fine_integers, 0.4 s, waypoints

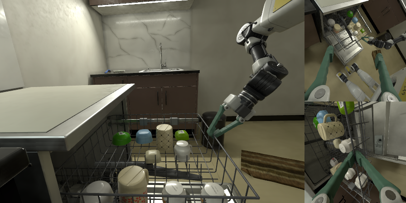R 421 -378 678, 65 0 -76, -76 0 -65, 0. L 403 78 1159, 23 -64 -73, -69 -64 34, 124. Camera 608 144 952, 7 -96 -25, -100 -7 -4
42109,-37808,67835,-18091,18118,-6616,0,40271,7795,115948,23412,-8540,6285,12400

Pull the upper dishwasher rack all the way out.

41720,-37707,67739,-18162,18108,-6572,2600,40183,7787,115981,23414,-8546,6296,12400
